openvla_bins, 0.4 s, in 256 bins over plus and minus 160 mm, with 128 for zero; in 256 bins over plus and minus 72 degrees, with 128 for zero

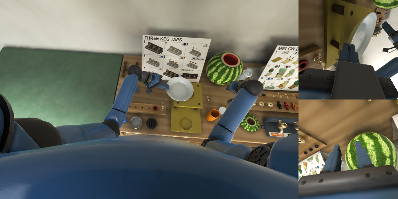R 495 -60 808, 20 -4 98, -88 -44 16, 36. L 103 -73 809, 80 31 51, 59 -29 -75, 4. Base. Camera 864, 0 -40 -91

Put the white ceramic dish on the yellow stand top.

128 128 128 128 128 128 97 137 130 130 128 129 128 1 128 128 128
